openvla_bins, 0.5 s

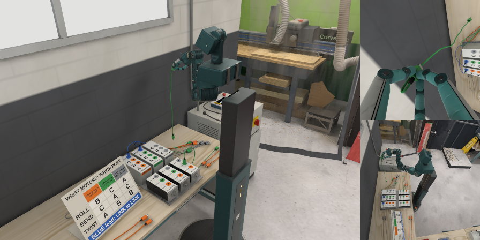R -24 -374 1973, -62 44 64, -11 76 -64, 10, tips 0 -19 150, -1 -1 149, -17 10 150. Base. Camera 1252, -2 -88 -48

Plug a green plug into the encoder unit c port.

128 128 128 128 128 128 0 128 128 128 128 128 128 128 128 128 155 128 128
